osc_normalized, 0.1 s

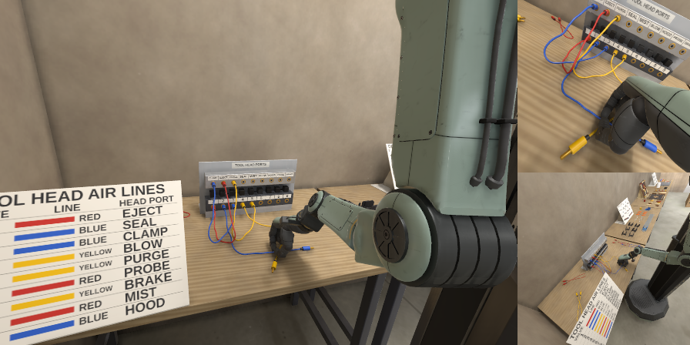R 312 -213 5, 16 16 -97, 69 -72 0, 0, tips 22 46 128, 25 62 131, 8 54 78, -13 51 69. Base. Camera 103 386 491, 41 -85 -32, -89 -45 6

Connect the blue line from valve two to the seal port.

[0.000, 0.000, 0.000, 0.000, 0.000, 0.000, 0.93, -0.001, -0.025, 0.005, -0.005, 0.033, 0.003, 0.000, -0.001, 0.021, 0.000, 0.003, 0.018, 0.000, 0.000, 0.000]
